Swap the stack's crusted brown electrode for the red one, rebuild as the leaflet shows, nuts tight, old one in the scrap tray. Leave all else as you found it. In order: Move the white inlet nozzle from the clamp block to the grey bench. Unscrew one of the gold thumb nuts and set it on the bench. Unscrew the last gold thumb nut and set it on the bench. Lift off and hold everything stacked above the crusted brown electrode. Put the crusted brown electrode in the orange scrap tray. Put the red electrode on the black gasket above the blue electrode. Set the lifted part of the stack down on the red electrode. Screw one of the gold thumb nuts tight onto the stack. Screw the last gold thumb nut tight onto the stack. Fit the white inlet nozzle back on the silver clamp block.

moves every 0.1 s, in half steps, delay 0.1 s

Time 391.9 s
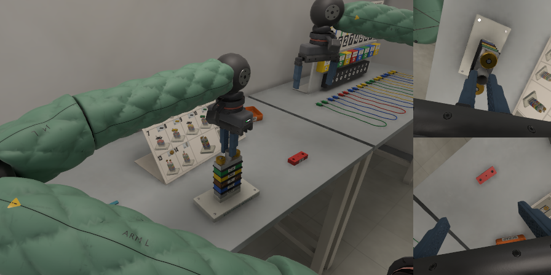C530 R584573454500600500404500473110e706545439 L513599398500600500429500570016e429550304

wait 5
L502498498
hold
hold
L502482498500516500500
L502466498500532500500
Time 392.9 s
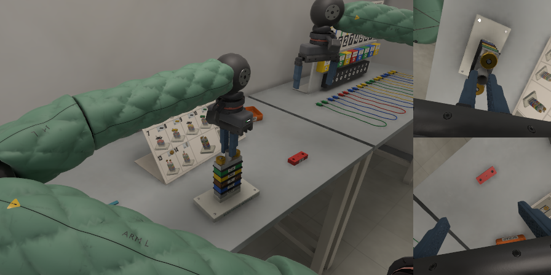C530 R584573454500600500404500473110e706545439 L513598398500600500432500573016e428550304

L502458500500538500500
L498460498500538502500e505492507
L476464487500538502500e494508485
L448470473500538500500e483534462
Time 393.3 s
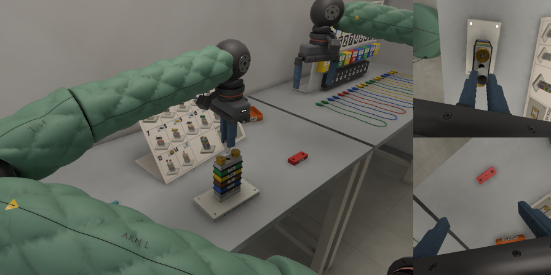C530 R584573455500600500404500473110e706545439 L512591397500600500453500588016e429549304

L420480462500538500500e476554443
L408492458500536500500e475564437
L401498457500538500500e477570431
L404504459500538502500e484566438
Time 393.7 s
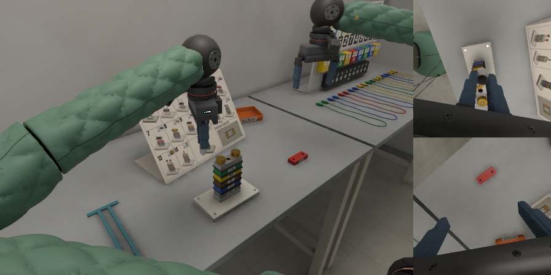C530 R584573454500600500404500473110e706545439 L491588388501600501484500599016e423564286

L408516458498538502500
L410530460498538502500
L421552464500536502500
L433572469500536502500
